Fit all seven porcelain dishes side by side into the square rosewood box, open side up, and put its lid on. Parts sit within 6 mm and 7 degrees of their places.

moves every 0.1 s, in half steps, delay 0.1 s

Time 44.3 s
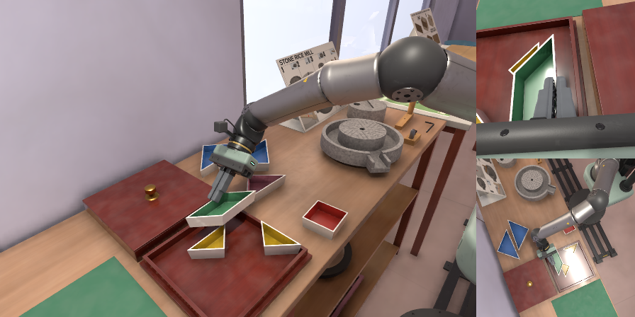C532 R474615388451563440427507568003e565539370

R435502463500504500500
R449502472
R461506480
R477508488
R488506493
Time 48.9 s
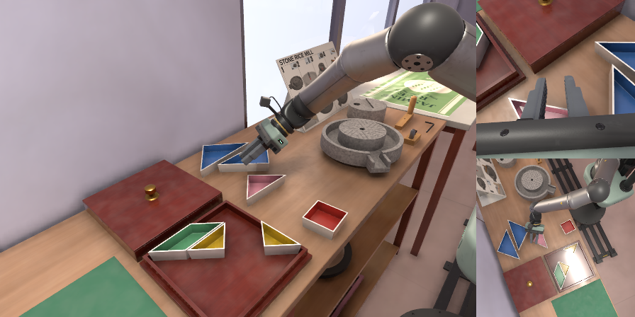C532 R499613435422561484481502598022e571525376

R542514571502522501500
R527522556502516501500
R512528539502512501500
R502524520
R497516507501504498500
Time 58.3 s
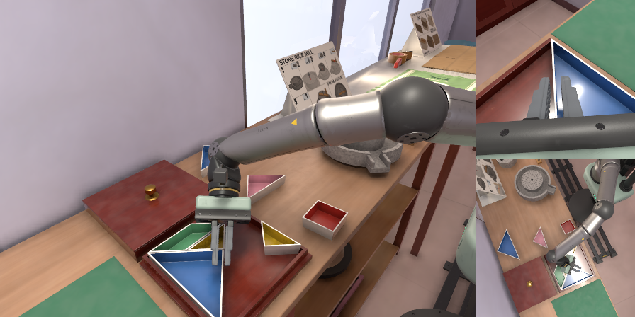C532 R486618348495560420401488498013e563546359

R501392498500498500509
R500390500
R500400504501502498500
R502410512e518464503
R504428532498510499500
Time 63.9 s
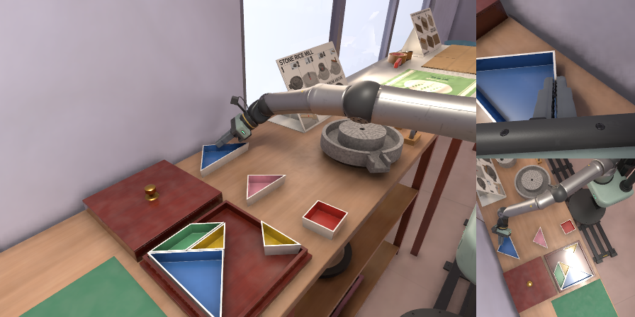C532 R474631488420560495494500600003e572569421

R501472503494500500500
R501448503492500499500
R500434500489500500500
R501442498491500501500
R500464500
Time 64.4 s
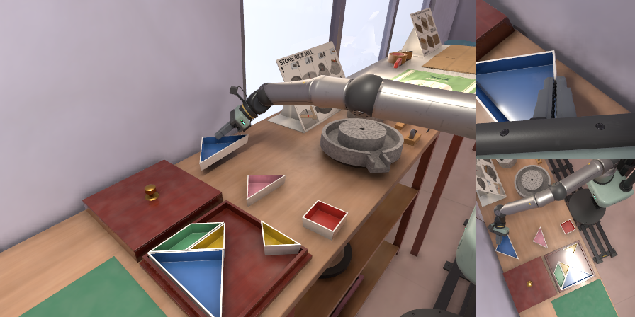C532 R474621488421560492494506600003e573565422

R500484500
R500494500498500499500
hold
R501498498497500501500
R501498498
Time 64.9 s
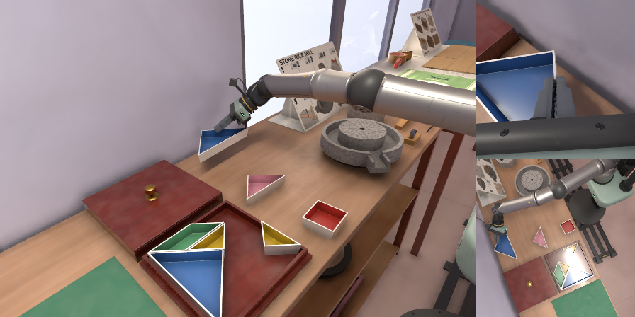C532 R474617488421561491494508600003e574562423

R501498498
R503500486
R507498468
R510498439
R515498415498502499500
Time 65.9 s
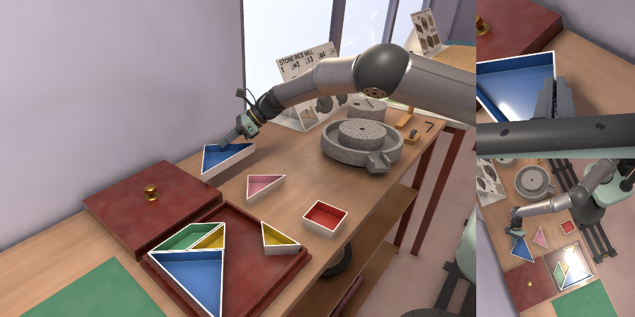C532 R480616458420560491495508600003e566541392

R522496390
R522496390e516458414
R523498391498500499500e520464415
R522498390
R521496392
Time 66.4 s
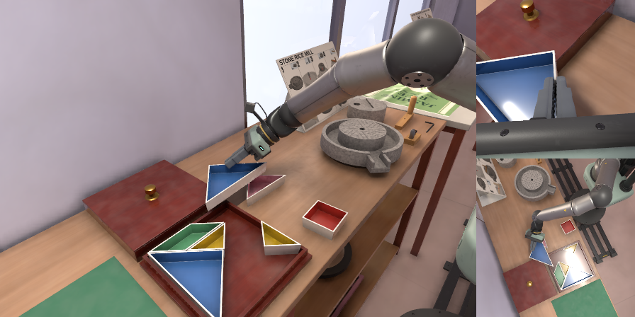C532 R487615428420560492496508600003e570529368

R523496393
R523498393498502499500
R523498393e538474425
R521496392
R523498393
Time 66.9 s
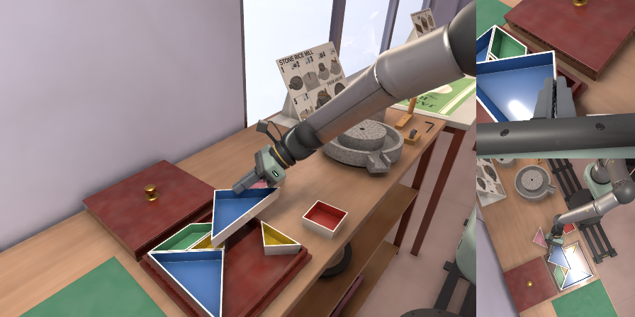C532 R493615398420560492497509600003e579519347

R522498394
R519500406
R516502418499500502500
R514506434
R512508451
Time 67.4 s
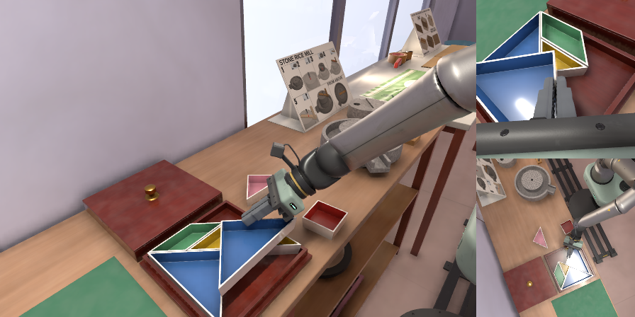C532 R498615369420559493497509600003e592515328

R506508470498500499500
R503508482
hold
R501500498
hold
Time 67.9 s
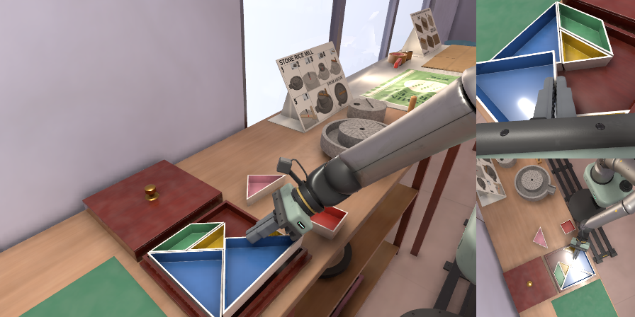C532 R500617363420560493498509600003e593516326

hold
R501504503
R500508506499502502500
R498510504
R500512500
R498514504498500499500
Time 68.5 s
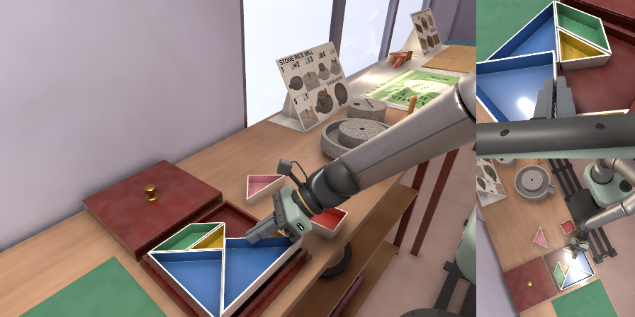C532 R499619364420559493498509600003e592518325

R497512507
R498512506
R500516500
R501522498
R502524496
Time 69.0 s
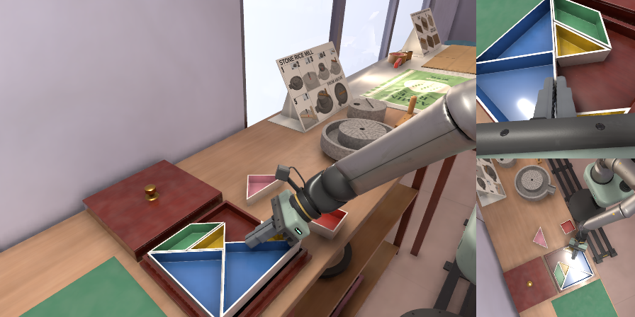C532 R499624365420560493498510600003e588523324

R502518496
R501510498
R500504500
hold
hold
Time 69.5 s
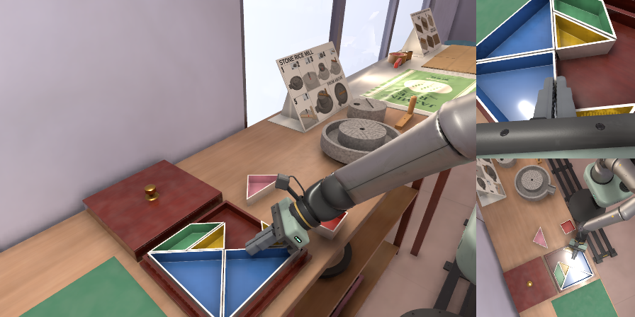C532 R499627364420560493498510600003e587525323

R500502500500500500514
R500502500500500500510
R500500500
hold
R500494500
R500482500
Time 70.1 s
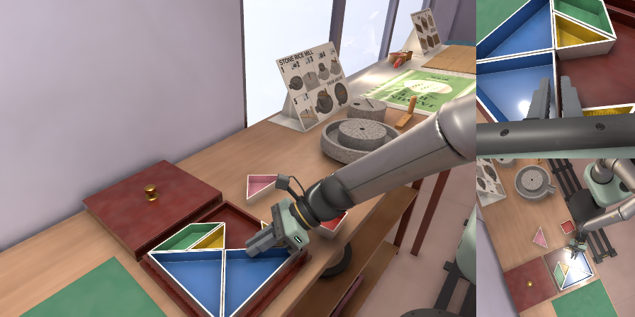C532 R499627364420560493498510600013e587525323

R505464504500496500500
R514448512502492501500
R531448526503484499500
R548458541503474497500e505456550
R558472554503468497509e492470557
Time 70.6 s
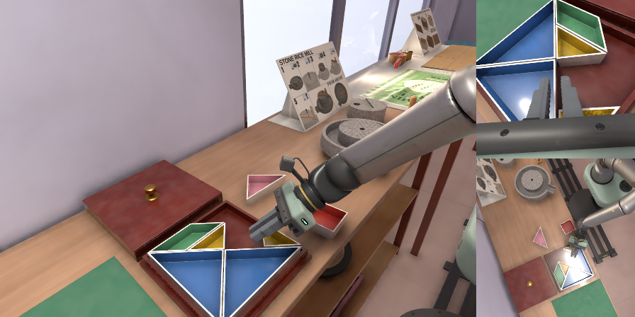C532 R503617367421560488492508599013e591516329

R563486556503464497500e482482560
R563496556503462497500
R563498558505464498500
R565500557504464500500
R565500557504464500500e467512560
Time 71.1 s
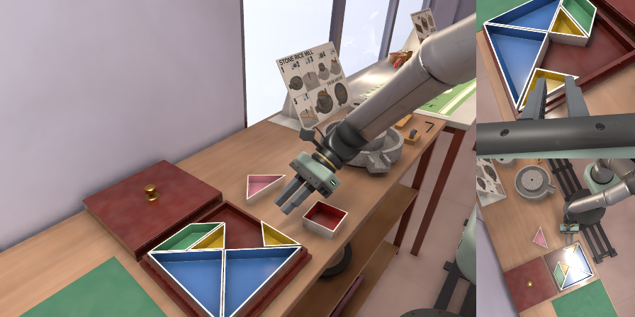C532 R520613382430563467461504592022e587511344

R563502558505464498500e467518558
R560506555504464500500e469522561
R556510549503468499500e470524557
R547512543503472499500e473524549
R535518530504476500500
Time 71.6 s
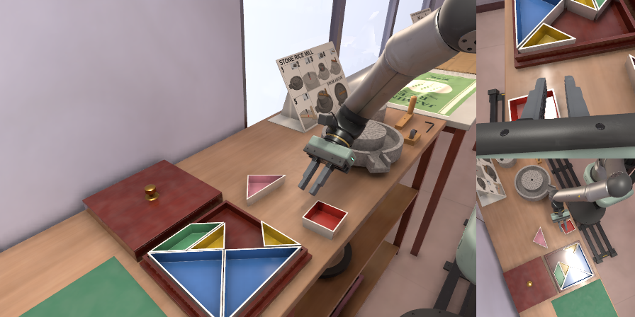C532 R538614398445565448431500573022e577516363

R522526520502482501500
R511526509500490500500
R504520502502496501500
R500510496502498501500
hold
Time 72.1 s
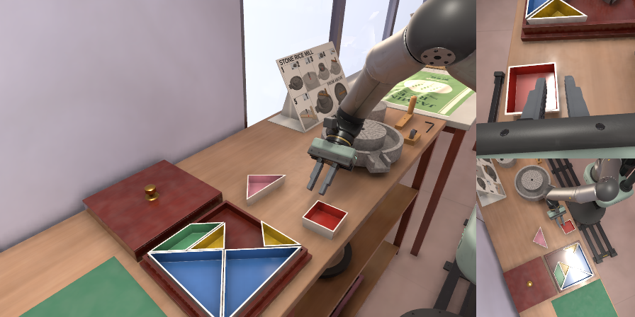C532 R542620402451566443423499564022e574521367

R499502502
hold
R500500500
R497504497
R493512491
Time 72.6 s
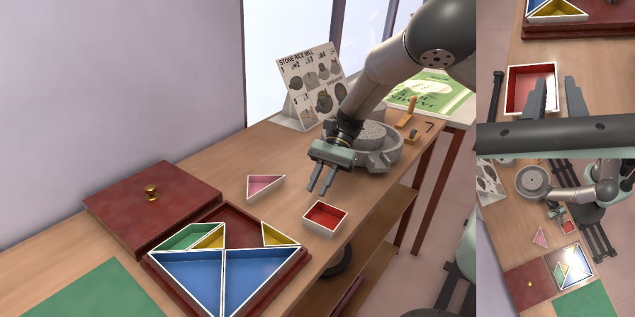C532 R542620402452566443423499564022e574521367

R488524487
R485534483e486526492
R488536487e484528491
R494532493
R499524497498500499500
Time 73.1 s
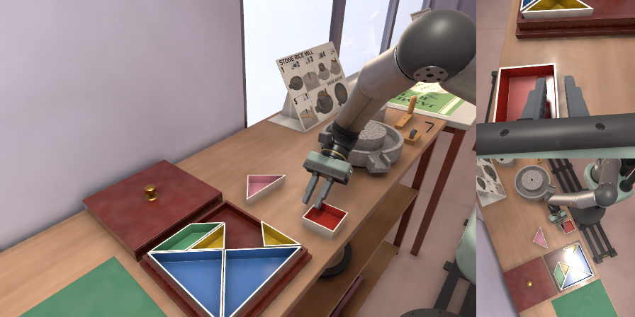C532 R539629398452566443423499564022e570527366

R498516499
R498508499
R500502500
hold
R500500500500500500478
hold
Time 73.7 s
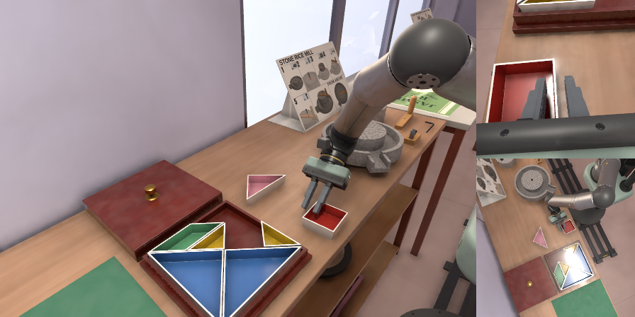C532 R539631398452566442423500564022e569529367

hold
hold
R500498500
R500488500499500497500
R500474500498500495500
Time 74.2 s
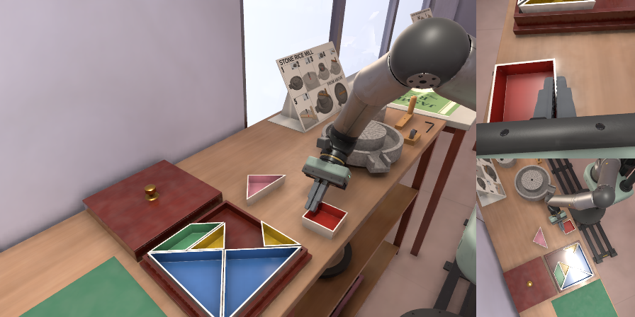C532 R539630398453566442423501564003e570528367

R500452500496500494500
R500436500494500493500e524462490
R500444500494500493500
R500466500
R499484502
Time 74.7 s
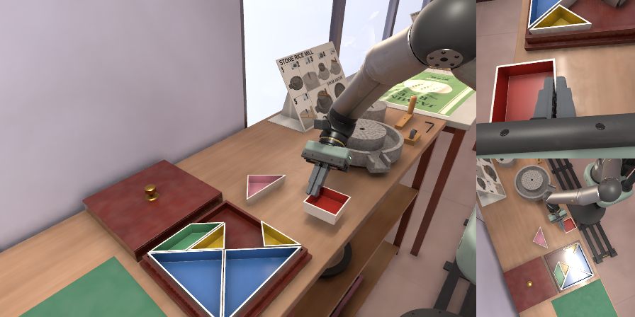C532 R539617398456567440423507564003e575520365

hold
hold
hold
R494500498498504499500
R483498493498510499500
R468496489500518500500
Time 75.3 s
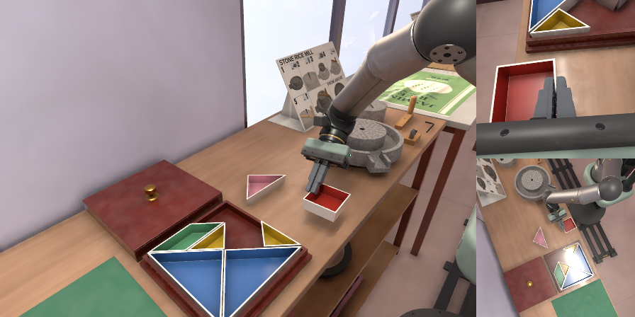C532 R538617398456566440424508565003e575519365

R454496485500526500500
R444496483500530500500e512492461
R440496484500534500500e512494455
R439496481500536500500
R439496481500536500500
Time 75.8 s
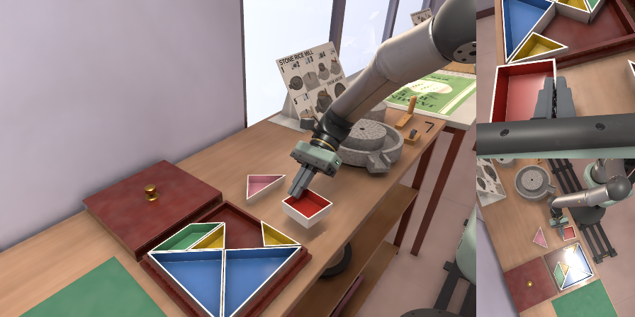C532 R525616394442566452442508581003e578517356

R438496483500536500500
R438496483500536500500
R439496481502536501500
R440496482502534501500
R448498485500530500500e510508461
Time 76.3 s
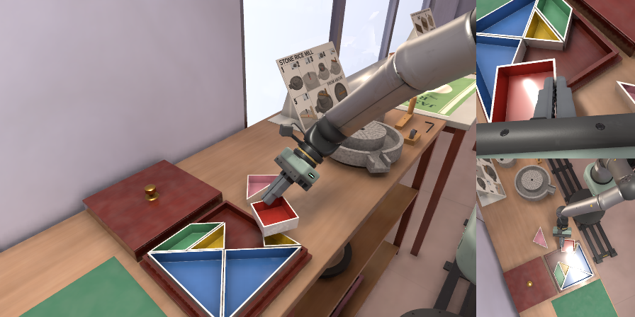C532 R508615389429566474473508596003e582516345

R456502486500526500500
R463504489500520500500
R473506491500516500500
R483508495499510502500
R491508496499506502500
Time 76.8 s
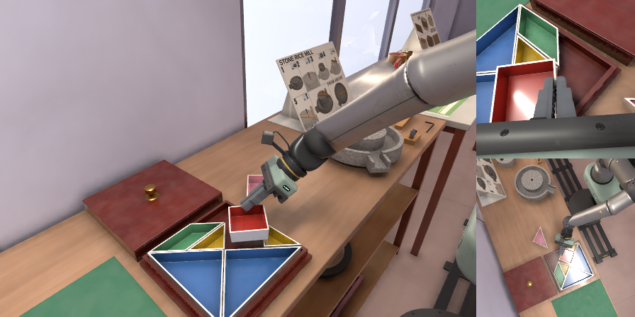C532 R497616385425566491495508600003e584518337

R496504500500502500500
hold
hold
R499504502
R499510502499502502500
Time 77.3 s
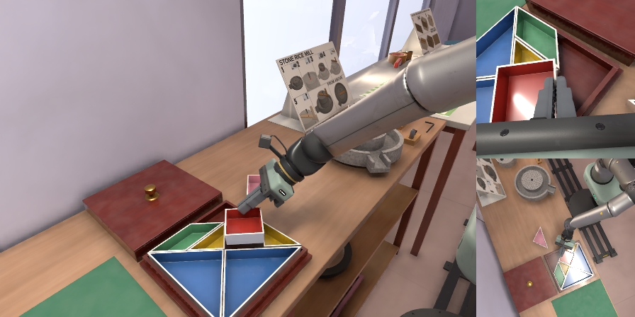C532 R495617385425566493497508600003e583520336

R499518502
R500522500
R500522500
R500522500
R500522500
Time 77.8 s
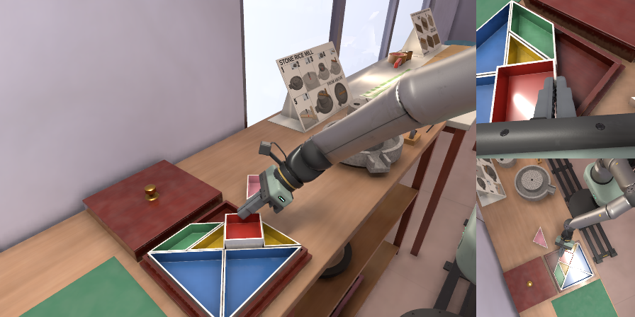C532 R495622385424565493498508600003e580524336

R500524500
R500518500
R500510500
R502506501
hold
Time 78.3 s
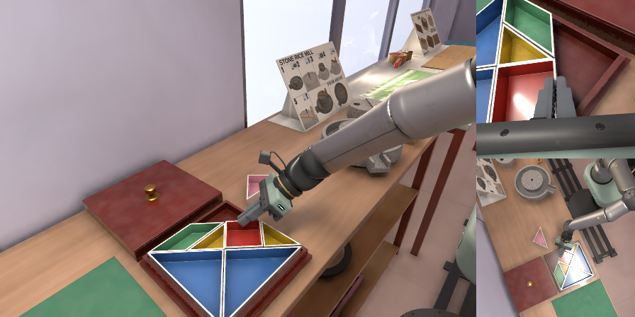C532 R495627385424565493498508600003e578528335

hold
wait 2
R500500500500500500515
R500500500500500500510
hold
hold
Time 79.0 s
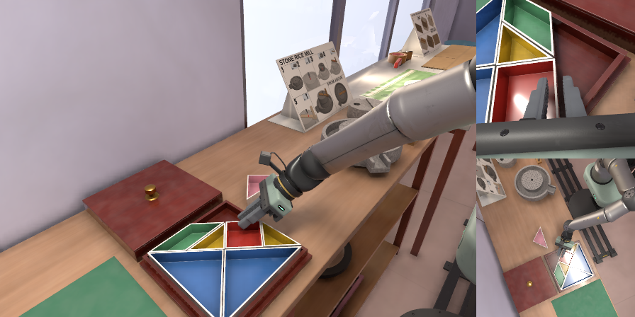C532 R495627385424565493498508600018e578528335

R500494500
R500484500
R502466505
R507450516
R515446537502500501500
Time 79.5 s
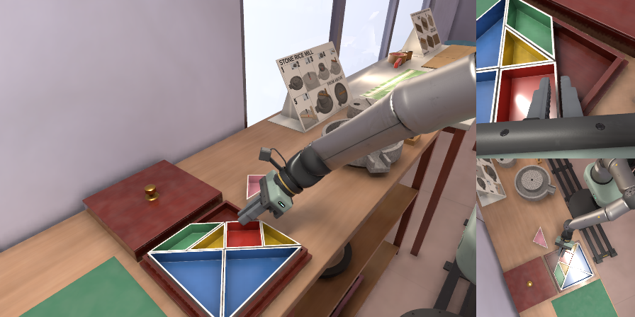C532 R495624386424565493498508600013e580525336

R526456563504502502500e507474525
R534472581504504502509
R537484589504504502500
R539492594504504502500
R538496591506502502500
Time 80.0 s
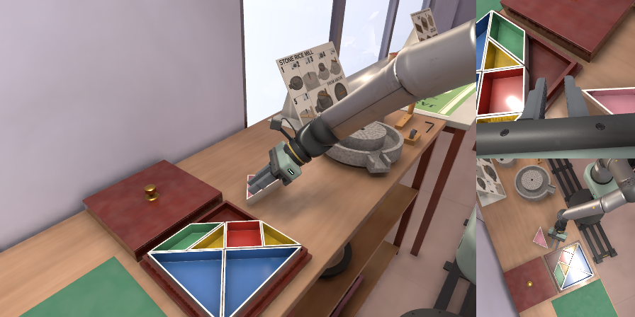C532 R503613403424564497500505600022e581518344

R536502591506502502500e477514545
R535506588504504502500e475520546
R529508581504504502500e476520547
R523512570e477522545
R514518555502502501500
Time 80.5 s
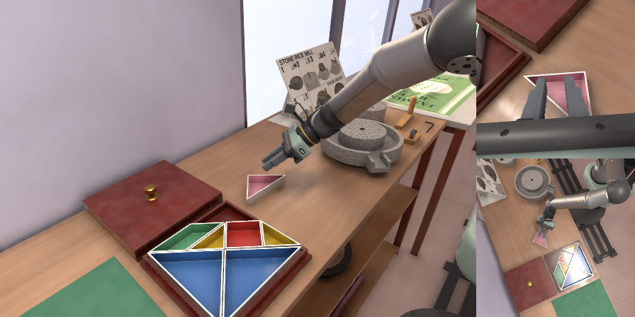C532 R513614428422563502503501600022e575521357

R505522541502502501500
R498522525502502501500
R497518512
R497508503
R497504501
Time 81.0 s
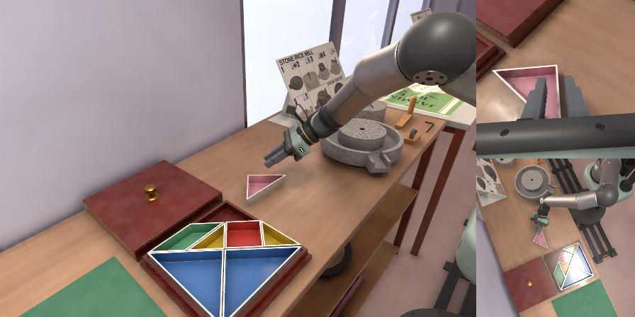C532 R514619438422563504505499600022e570527365

hold
hold
hold
R494508500
R486518498
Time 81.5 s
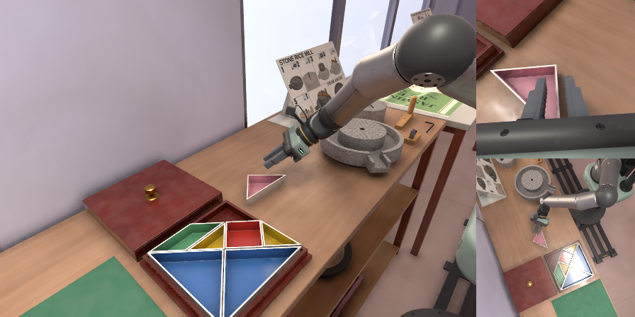C532 R513620438422563504505499600022e570528365

R480528501
R478534502
R484534502
R494528500
R500518500501500503500
